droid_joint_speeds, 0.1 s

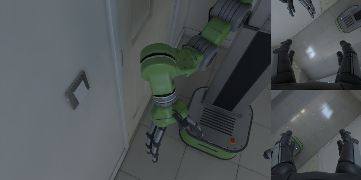R joints 17 37 16 78 142 160 151, 646 -250 1104, 30 40 -87, 77 -64 -3, 126, tips 18 -74 147, 18 74 147, -18 74 147, -18 -74 147. L joints -17 69 47 11 121 164 96, 631 -38 1306, 4 -27 -96, -82 55 -19, 126, tips 18 74 147, 18 -74 147, -18 -74 147, -18 74 147. Torso joints 767. Camera 883 -266 1716, -48 -22 -85, -41 91 0

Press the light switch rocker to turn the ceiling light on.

[0.00, 0.01, -0.02, -0.01, 0.02, -0.02, 0.02, 0.00, 0.000, 0.040, 0.015, 0.000, -0.020, 0.010, 0.000, -0.020, 0.010, 0.000, 0.020, 0.010, 0.00, 0.02, 0.00, -0.04, -0.02, 0.01, -0.01, 0.00, 0.000, 0.000, 0.000, 0.000, 0.000, 0.000, 0.000, 0.000, 0.000, 0.000, 0.000, 0.000, 0.000]
